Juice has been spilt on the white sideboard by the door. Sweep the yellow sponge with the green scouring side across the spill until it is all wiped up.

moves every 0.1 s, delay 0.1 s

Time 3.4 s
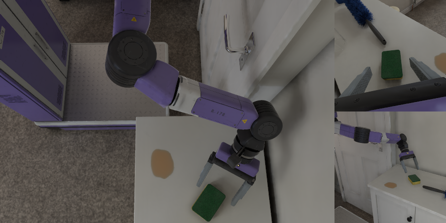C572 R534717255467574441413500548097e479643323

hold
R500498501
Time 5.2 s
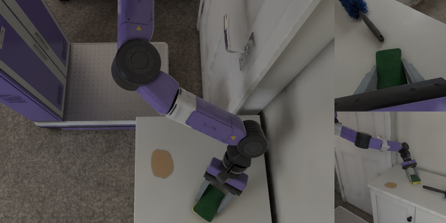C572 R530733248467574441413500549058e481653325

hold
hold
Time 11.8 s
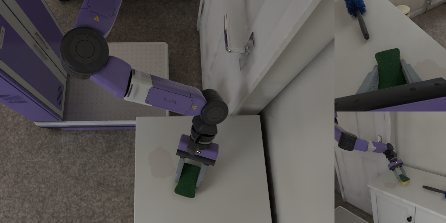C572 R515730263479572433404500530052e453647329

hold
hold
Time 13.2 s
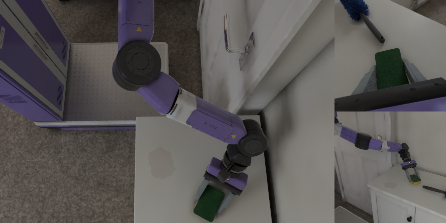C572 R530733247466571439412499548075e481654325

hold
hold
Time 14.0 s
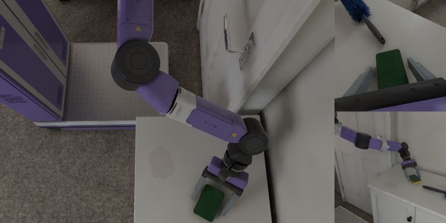C572 R530730248466571438412500548087e481653325

R504457509
R505458510e495475498
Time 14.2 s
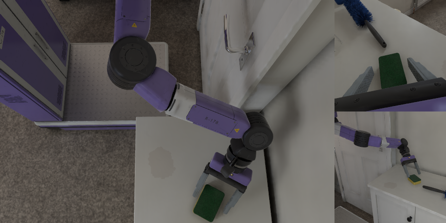C572 R531721250467571438412500547087e479649324

R505464509e496477499
R503473507
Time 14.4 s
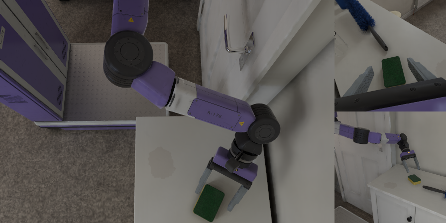C572 R532713252467571438412500547087e478644324

R502481506
R501489503
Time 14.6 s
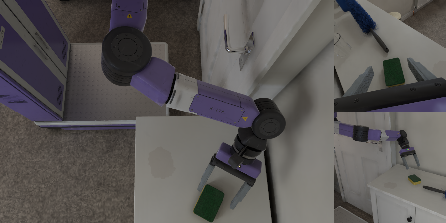C572 R533708253467571438412500547087e477640323

hold
R500499501
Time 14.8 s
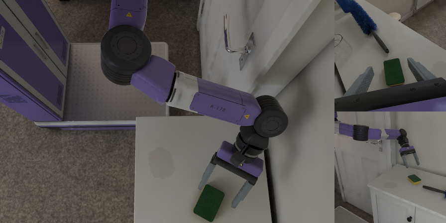C572 R533706253466571438412500548087e477639323

hold
hold
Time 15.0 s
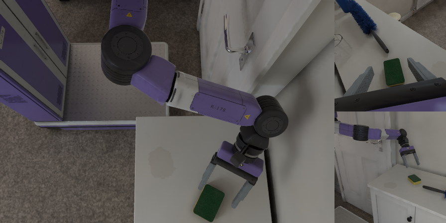C572 R533706253466571438412500548087e478639323

hold
hold
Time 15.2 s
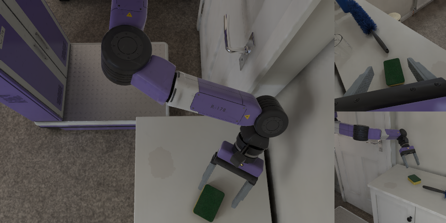C572 R533706253466571438412499548087e478639323

hold
hold
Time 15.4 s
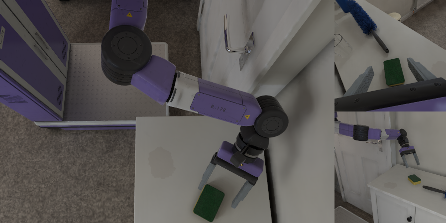C572 R533706253466571438412499548087e478639323

hold
hold
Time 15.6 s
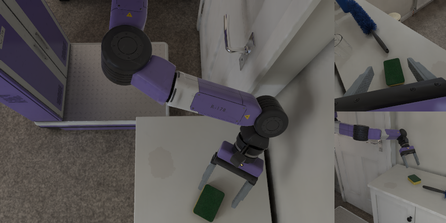C572 R533706253466571438412499548087e478639323

hold
hold
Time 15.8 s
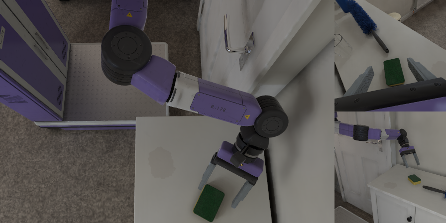C572 R533706253466571438412499548087e478639323

hold
hold
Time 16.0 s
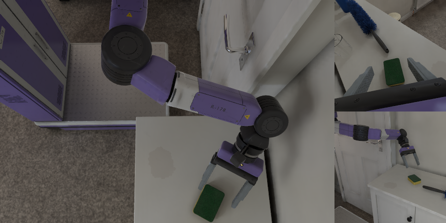C572 R533706253466571438412499548087e478639323

hold
hold
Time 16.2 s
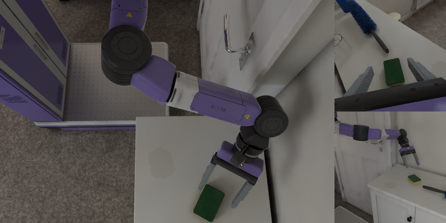C572 R533706253466571438412499548087e478639323

done
